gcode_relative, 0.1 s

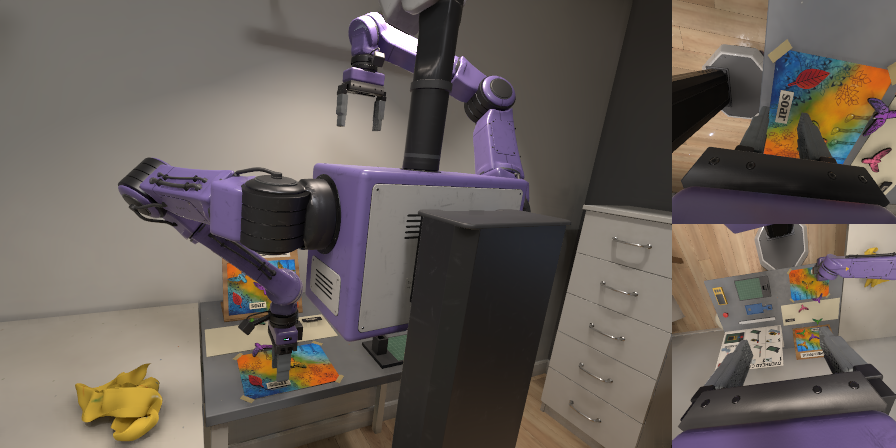R 355 -48 643, 0 0 -100, 0 100 0, 94. L 274 156 49, 0 0 -100, 100 -6 0, 41. Base. Camera -390 379 560, 87 -45 -21, -44 -89 8

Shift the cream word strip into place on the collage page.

T2 G91 G1 X0.0 Y0.0 Z-4.0 A0.0 B0.0 C-0.2 S40.7
